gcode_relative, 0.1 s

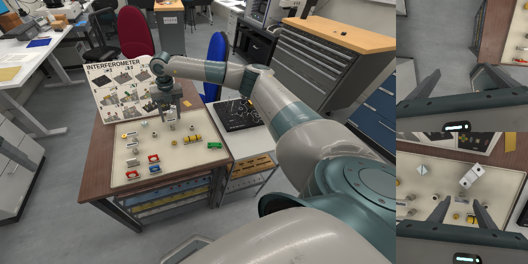R 669 -208 829, 0 0 -100, -24 -97 0, 66. L 561 331 937, 0 0 -100, -1 -100 0, 128. Camera 124 -39 1337, 58 -34 -74, -50 -86 0

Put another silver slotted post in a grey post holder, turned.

T1 G91 G1 X-0.4 Y0.1 Z-3.0
